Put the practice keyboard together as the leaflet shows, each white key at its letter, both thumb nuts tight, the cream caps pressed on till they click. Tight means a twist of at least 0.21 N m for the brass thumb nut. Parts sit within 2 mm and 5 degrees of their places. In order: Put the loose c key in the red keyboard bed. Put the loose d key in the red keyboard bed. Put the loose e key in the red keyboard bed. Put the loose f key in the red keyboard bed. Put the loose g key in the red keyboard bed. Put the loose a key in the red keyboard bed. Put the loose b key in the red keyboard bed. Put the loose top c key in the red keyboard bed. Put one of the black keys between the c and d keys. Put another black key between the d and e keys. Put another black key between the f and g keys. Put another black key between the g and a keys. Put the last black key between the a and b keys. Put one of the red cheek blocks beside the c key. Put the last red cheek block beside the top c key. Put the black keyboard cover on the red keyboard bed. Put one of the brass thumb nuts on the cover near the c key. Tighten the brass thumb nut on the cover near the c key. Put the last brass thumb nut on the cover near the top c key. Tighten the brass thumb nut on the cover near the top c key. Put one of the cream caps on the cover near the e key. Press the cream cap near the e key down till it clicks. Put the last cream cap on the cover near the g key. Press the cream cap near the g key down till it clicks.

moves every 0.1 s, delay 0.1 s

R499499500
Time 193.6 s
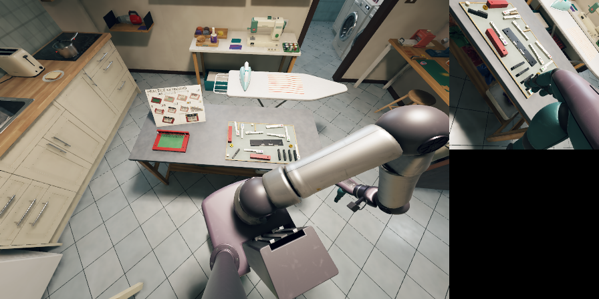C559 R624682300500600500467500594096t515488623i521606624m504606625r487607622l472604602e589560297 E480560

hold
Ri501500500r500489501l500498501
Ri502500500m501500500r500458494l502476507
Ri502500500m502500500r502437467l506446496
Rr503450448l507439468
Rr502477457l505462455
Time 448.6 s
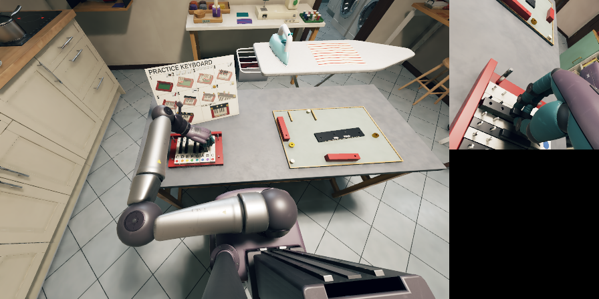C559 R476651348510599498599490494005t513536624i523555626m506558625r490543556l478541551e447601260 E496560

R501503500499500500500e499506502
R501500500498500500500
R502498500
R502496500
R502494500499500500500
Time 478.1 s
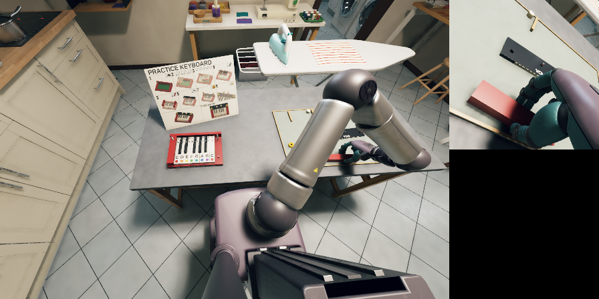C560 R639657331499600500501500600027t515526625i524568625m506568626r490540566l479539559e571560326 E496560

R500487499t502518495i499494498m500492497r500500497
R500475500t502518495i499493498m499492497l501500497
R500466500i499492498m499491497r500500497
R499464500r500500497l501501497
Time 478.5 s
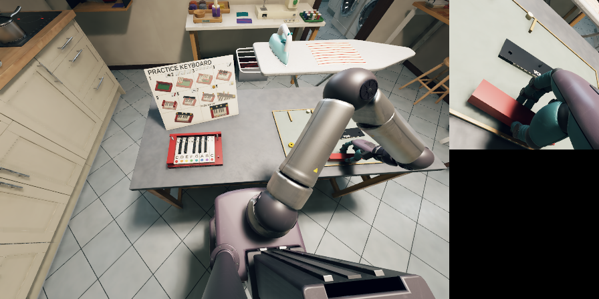C560 R639654331499600500501500600024t515528624i524568625m506567625r490540563l479539557e570559325 E496560

R499473499t501516495
Rr500500497l500500498
R499494499l500500498
Rr499501497l500500498
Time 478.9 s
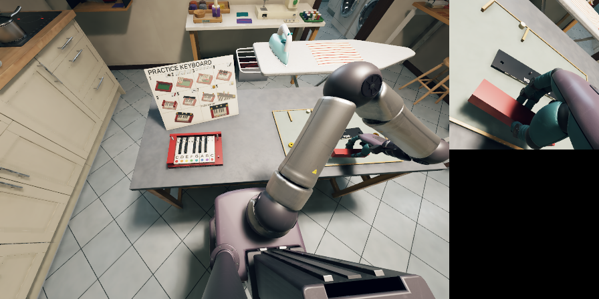C560 R639644331500600500501500600024t515528624i523568625m506567625r491540559l479540554e567554322 E496560

hold
hold
R487497500500497500500r500501499l500501499e491497502
R473494502500492500500e481491500
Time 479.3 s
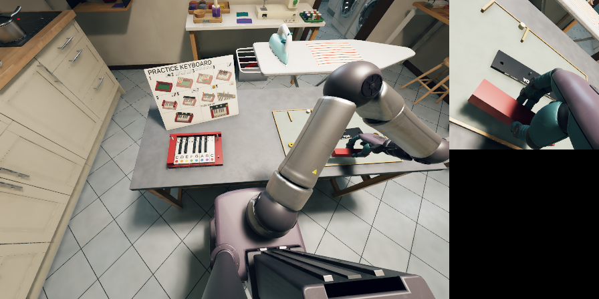C560 R639644331499600500501500600024t515528624i523568625m506567625r490541557l479540552e566554322 E496560

R451489504500485500500e467482496
R434485505500479500500t500516496r500501499l500501499e457474490
R423484506499475500500e450470484
R418484506499474501500e447469478
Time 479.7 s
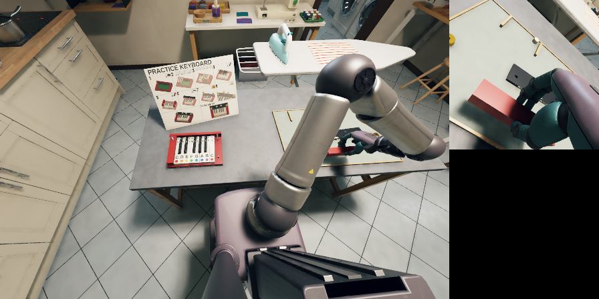C560 R624641333500600500484500599024t515528624i523567625m506567625r490542556l478541551e554547320 E496560

R416486506499473501500e447470472
R415488506499473502500e449472466
R415490506500473501500e452474461
R415491506500473502500e457476455
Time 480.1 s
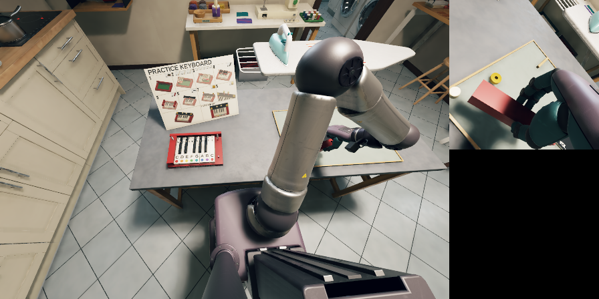C560 R597636335500600499455501589024t514528624i523567625m506567625r490542556l478542551e536537310 E496560

R416493506500473501500e464478450
R416494506499473502500e472480446
R416496506499473501500e481483446
R416497505499473502500
